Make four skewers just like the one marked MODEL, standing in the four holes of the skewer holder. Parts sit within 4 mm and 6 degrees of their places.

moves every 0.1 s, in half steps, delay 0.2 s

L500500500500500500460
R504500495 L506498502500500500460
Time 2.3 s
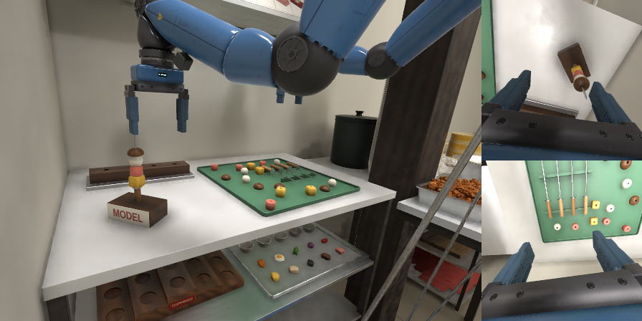C515 R547499489500600500421500438094e598465433 L457517383500600500421500438094e521481341

R509502489502500501500 L513498506502500501460
R520508480505500504500 L528496516503500503500
R530514470508500506500 L545492530506500505460
R541520461511500509500 L559488545506500505460
R547522453512500510500 L567486554507502504500
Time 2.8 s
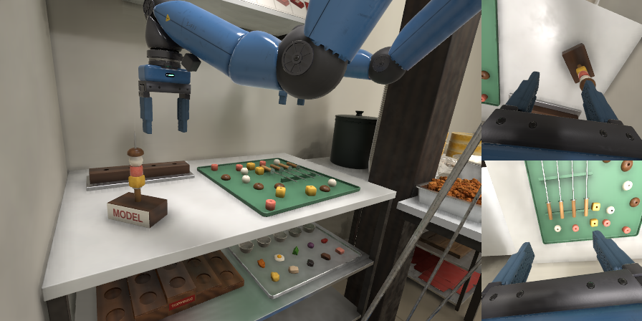C515 R550501485497600503421500438094e602471428 L462516387498600502421500438054e525483341

R552524447514500509500 L566484561507502504500
R552524447514500509500 L564482564506502505500
R551524449511500509500 L561478567506502505500
R551524452509500508500 L561476567507502504500
R551522452506500505500 L561476567507502504500
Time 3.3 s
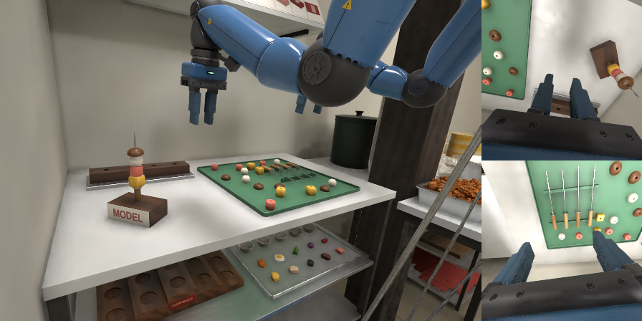C515 R564507472488598515421500438094e619485409 L480511404493599508420499440029e533484344

R552522450503500503500 L560476566506500502500
R553522446 L561476564506500502500
R553520443 L561476564507502504500
R552518442498500499500 L561478564507502504500
R553518440497500497500 L562480566506502502500
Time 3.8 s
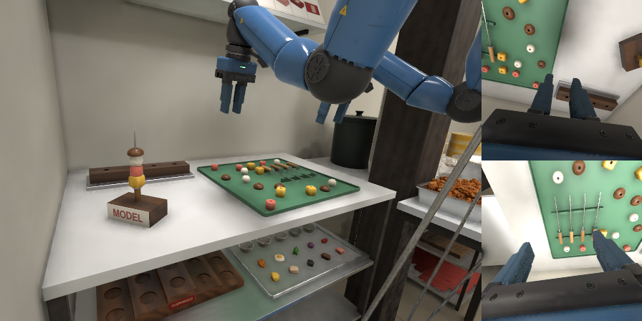C515 R579513457485597519421500438094e635490391 L497505422489598514420500440029e537483351

R555516441495500496500 L564482564505502504500
R556516443495500496500 L561480564506502505500
R556518443495500496500 L560480566507502504500
R556520443495500496500 L560480566507502504500
R556520440495500496500 L561482564507502504500
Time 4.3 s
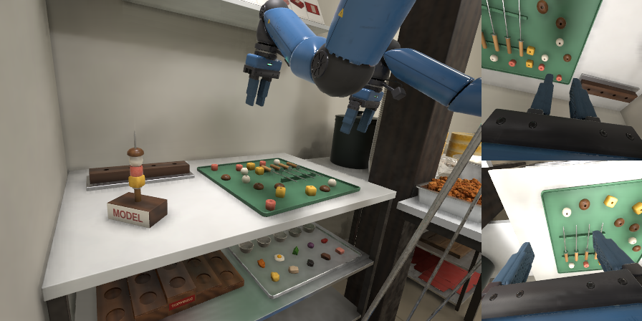C515 R594518441488598516421500438094e649489375 L514500441485597520419500441029e542479361

R554518439494500495500 L561482564507502504500
R555518441494500495500 L560480566506502502500
R556520443494500495500 L560478569506502502500
R555520441494500495500 L561478567506502505500
R555518441493500496500 L562478566506502505500
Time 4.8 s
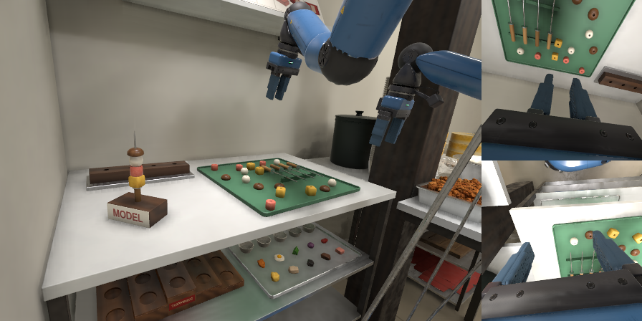C515 R610524425492599511421500438094e662483357 L530494459483595525418500443029e549473373

R551516446494500498500 L562478566507502504500
R542514449495500496500 L561476564507502504500
R533510460 L560478566507502504500
R522506474498500499500 L560478566507502504500
R510504488498500499500 L555480559507502504500
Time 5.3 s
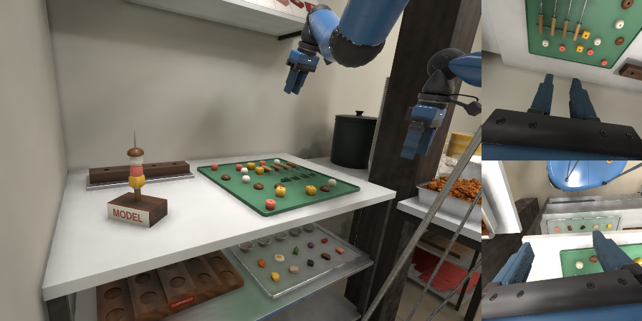C515 R622528411495600506421500438094e670473341 L547489478479593531417500444029e557463385

R504502498 L548482551506502502500
L537486539
L525490526504500501500
L512494513
L506496502
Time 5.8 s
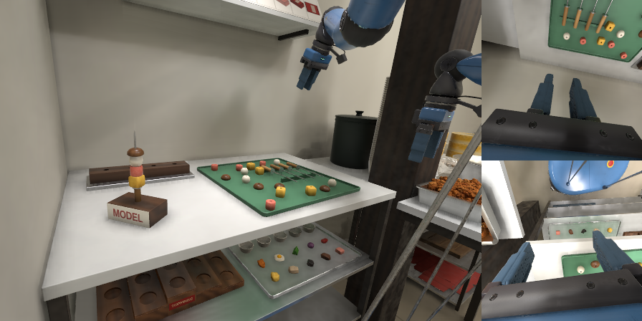C515 R624528410495600506421500438094e670471339 L559484491477591535417500445029e563452393

hold
hold
hold
R500502500 L499504502
R500510500e502510501 L500510500e499508502
R501518498e502520501 L500518500e500520500
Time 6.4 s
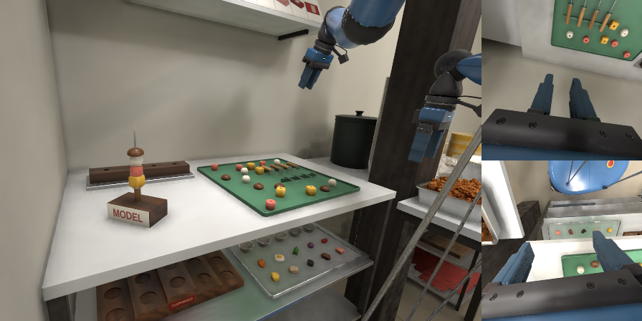C515 R624528410495600506421500438094e670471339 L560484491477590536417500445029e564452394

R501526498e502530501 L500528500e500528500
R500536500e500536500 L500534500e500536500
R500544500e500540500 L498542499e500540500
R500550500e502542501 L500552500e500544497
R500548500e502542501 L500550500e500542500
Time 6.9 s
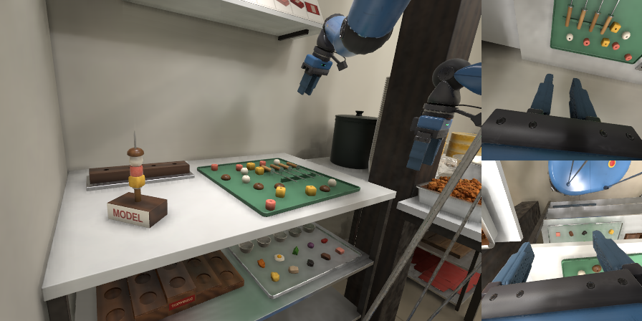C515 R624536410496600506421500438094e670480339 L560492491477591536417500445029e564460393

R500542500e500542500 L501542498e500542500
R500538500e500542500 L501538498e500540500
R500540500e500540500 L498540499e500540500
R500538500e502540501 L498538499e500538500
R500538500e502540501 L500538500e500538500
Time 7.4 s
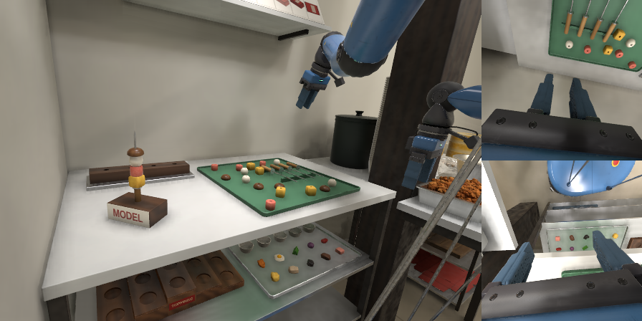C515 R624549410496600506421500438094e670491339 L560504491477591536417500445029e564472393

R500538500e502540501 L500538500e502538501
R500540500e500540500 L500540500e500538500
R500540500e500540500 L500538500e500538500
R501538498e500540500 L501538498e502538501
R501538498e502540501 L500538500e500538500
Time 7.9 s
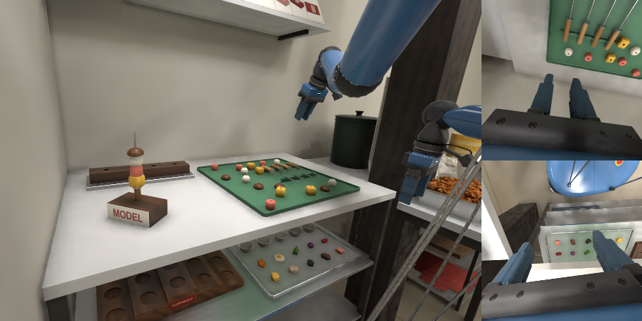C515 R624560410496600506421500438094e670502339 L560515491477591536417500445029e564483393

R500538500e502540501 L500538500e500538500
R500538500e502540501 L500538500e500538500
R500536500e500540500 L500538500e500538500
R500538500e500540500 L500538500e500538500
R500538500e500540500 L498538499e500538500
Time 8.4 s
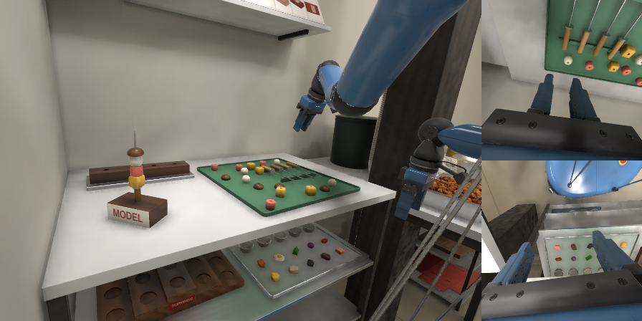C515 R624570410496600506421500438094e670513339 L560526491477591536417500445029e564494393

R500540500e502540501 L500538497e500540500
R500540500e502540501 L501540498e500540500
R500536500e502540501 L500538500e502538501
R500536500e500540500 L500538500e500538503
R500538500e500540500 L500536500e500538503
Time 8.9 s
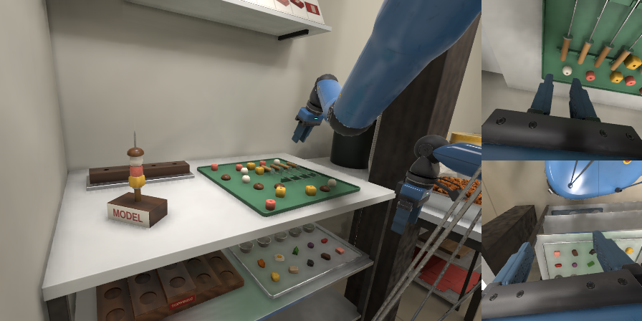C515 R624581410496600506421500438094e670524339 L560537491477591536417500445029e564505393

R500534500e500540500 L500532500e500536503
R500524500e502538501 L500524500e500534503
R501514498 L500516500
R501506498
hold
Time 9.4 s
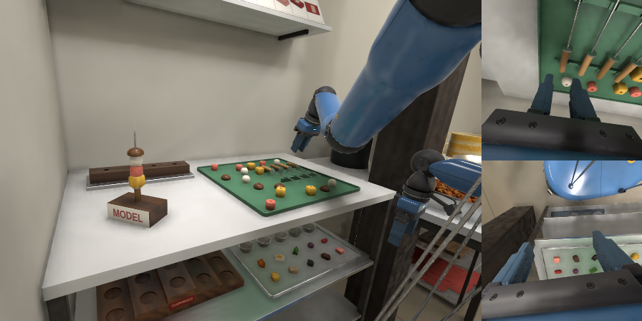C515 R624590410496600506421500438094e670533339 L560546491477591536417500445029e564514394

hold
hold
L500506500
L497510500
L496518502
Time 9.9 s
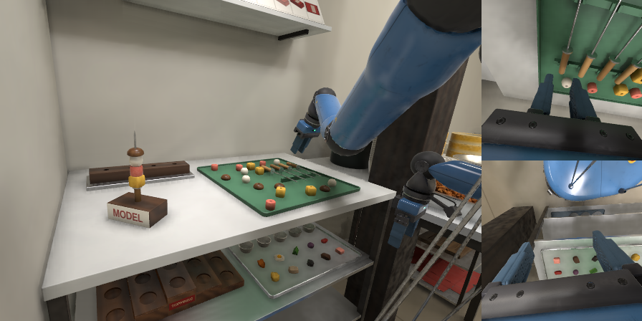C515 R624590410495600506421500438094e670533339 L560546491477590536417500445029e564513393

L497526503
L497532503
L497536503
L496538502
L497538500
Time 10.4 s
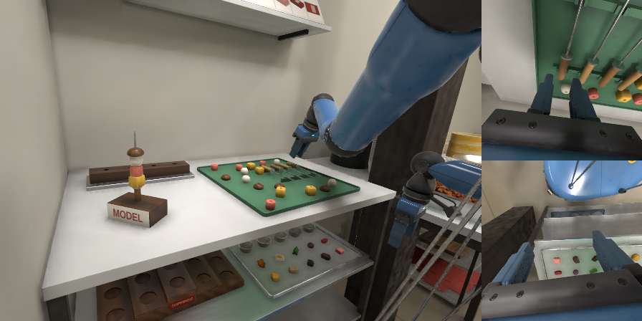C515 R624590410495600506421500438094e670533339 L559553492477591535417500445029e563514393

L497536500
L499530502
L500522500
L502512501
hold
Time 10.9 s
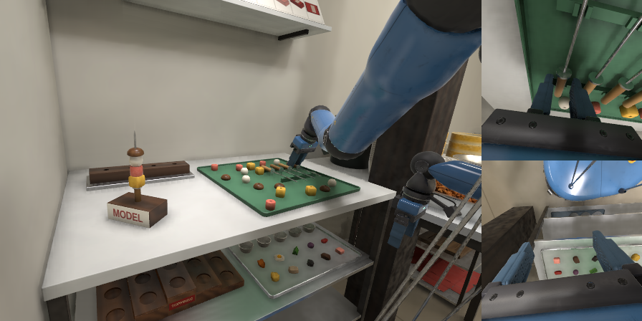C515 R624590410495600506421500438094e670533339 L558562492477591536417500445029e563516392

L500500500
hold
hold
L500498500500500500471
hold
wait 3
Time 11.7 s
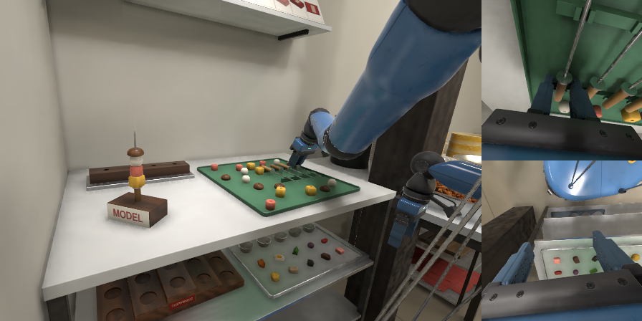C515 R624590410495600506421500438094e670533339 L558563492477591536417500445025e563515392

hold
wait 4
L500500500500500500515
L500500500500500500504
hold
hold
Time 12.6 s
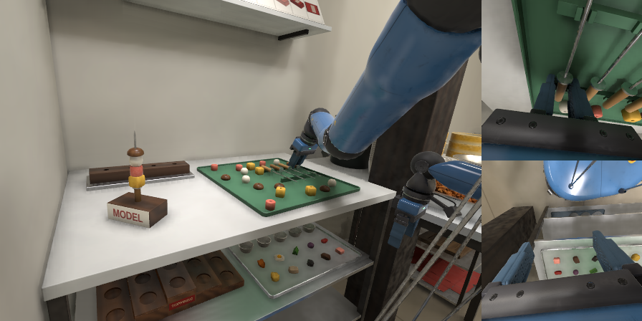C515 R624590410495600506421500438094e670533339 L558563492477591536417500445031e563515392

L501498498
L503494497
L501494496
L500496497
hold
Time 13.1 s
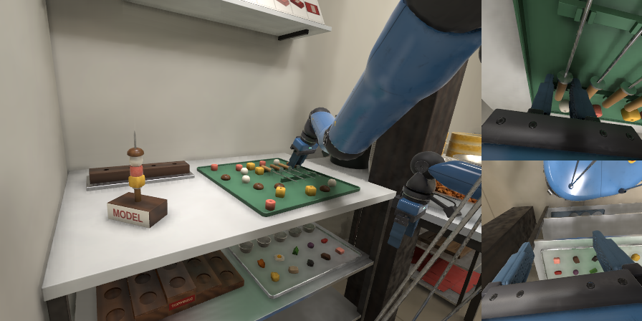C515 R624590410495600506421500438094e670533339 L558562492477590536417500445028e563516392

hold
L500500500500500500472
hold
hold
hold
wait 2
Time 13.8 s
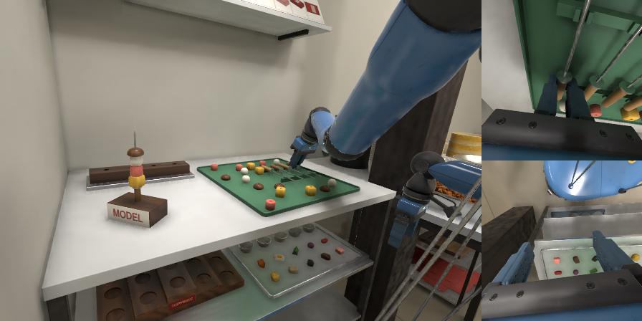C515 R624590410495600506421500438094e670533339 L558562492477591536417500445013e563516392

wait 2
L500490500
L500476500
L500456500499502502500
L495442496
L473444488498510509500
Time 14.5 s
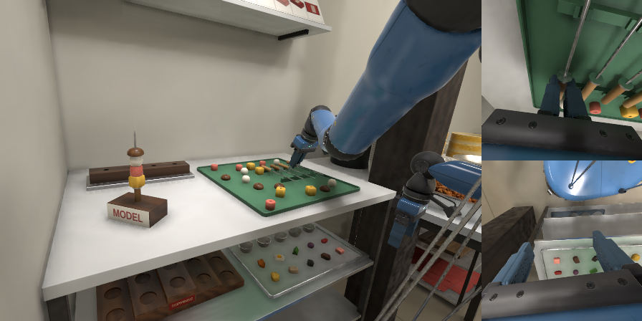C515 R624590410495600506421500438094e670533339 L558559492477591536416500445013e563515392

L449456480498518514500
L437474476497522519500
L431484476496524520500
L431490476495524522500
R500500500 L433490477495522522500
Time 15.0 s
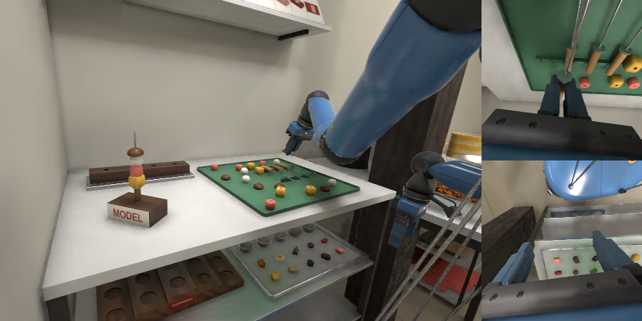C515 R624590410495600506421500438094e670533339 L547547487472588538410489458013e558520388

L433490477493522520500
L434492479493522520500
L434492476492520522500
L435494472492520522500
L434494473490520521500
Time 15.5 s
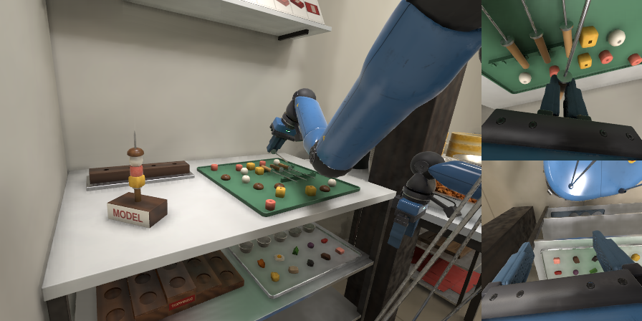C515 R624590410495600506421500438094e670533339 L529545481463584540407469480013e552526383

L434494476489520522500
L435490474489520522500
L437490473489520522500
L435492474489520522500
L435494474488518521500
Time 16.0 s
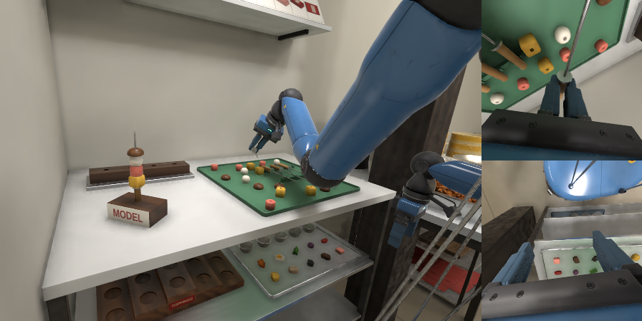C515 R624590410495600506421500438094e670533339 L511543473454580540414450502013e546530378

L435492474486518522500
L435492474486518522500
L437490476485516521500
L436490477484516523500
L437490476484516523500
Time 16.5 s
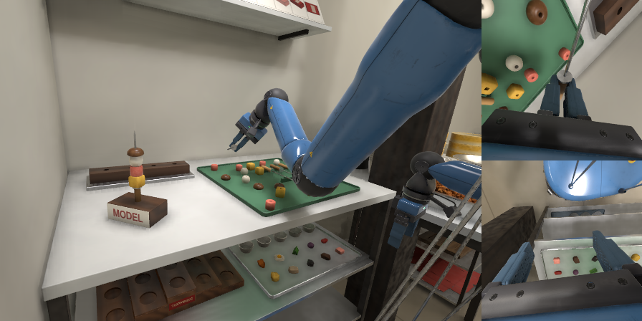C515 R624590410495600506421500438094e670533339 L493541466446574539428435524013e541533374

L438492474483516520500
L435492472482516521500
L434492473482514521500
L435492474480514520500
L437492476480514520500
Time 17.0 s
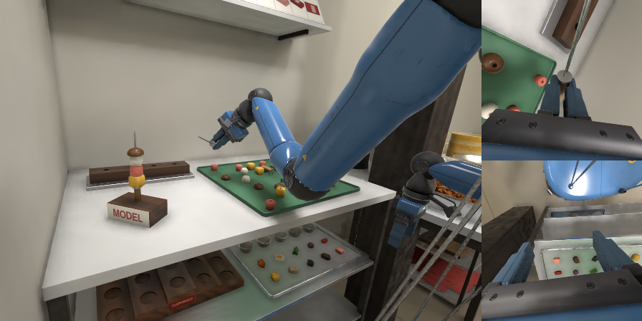C515 R624590410495600506421500438094e670533339 L475538459437569536447428545013e536534370

L440490475480514520500
L442490472478514520500
L441490471478512520500
L438490474479512519500
L438490474477512518500
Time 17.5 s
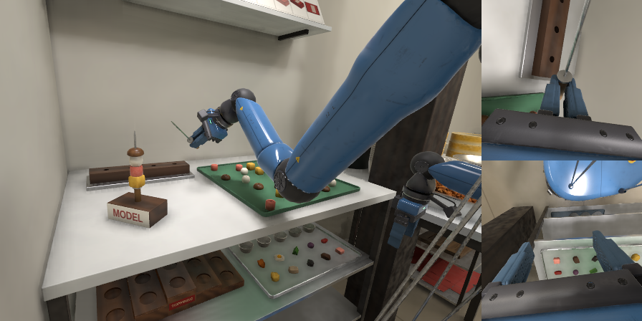C515 R624590410495600506421500438094e670533339 L458536452429563532468431566013e530534368

L438492474476512519500
L440490475476510519500
L441488477475510518500
R500500500 L440490475475510518500
L441492474476510516500
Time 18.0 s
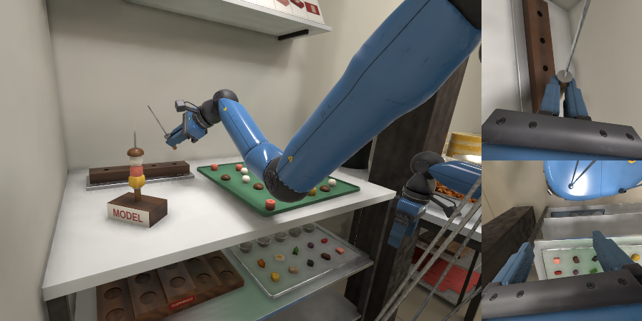C515 R624590410495600506421500438094e670533339 L441534445422557526487445582013e525532367

L441492474474508515500
L441490474473508517500
L441490474472508515500
L441492474473508514500
L441494474473508514500
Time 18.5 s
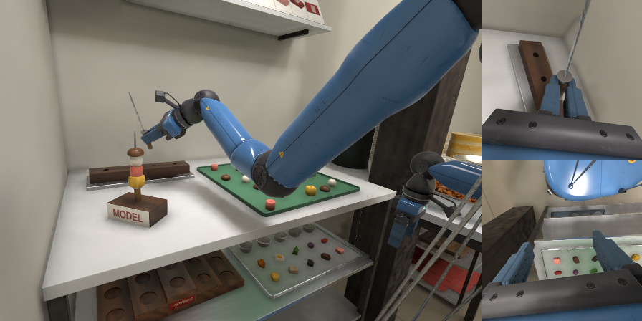C515 R624590410495600506421500438094e670533339 L424531438416550520502467594013e518530367

L441496474473506514500
L438504474473506514500
L437512476474506512500
L446530481484504507500
L458544485492502504500
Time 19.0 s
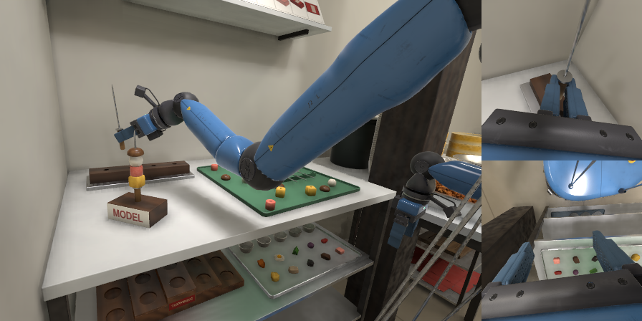C515 R624590410495600506421500438094e670533339 L407531430411544513511494599013e511526366

L472538492
L487524497
L496512499
L500504500
hold
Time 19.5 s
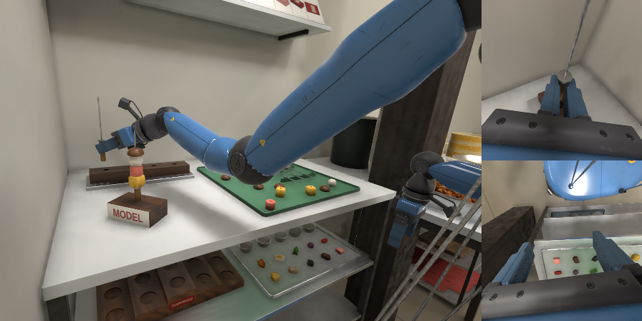C515 R624590410496600506421500438094e670533339 L399540428410542511513500599013e508524365

hold
L502502501
L502506504
L503512505
L502516507
L502518507
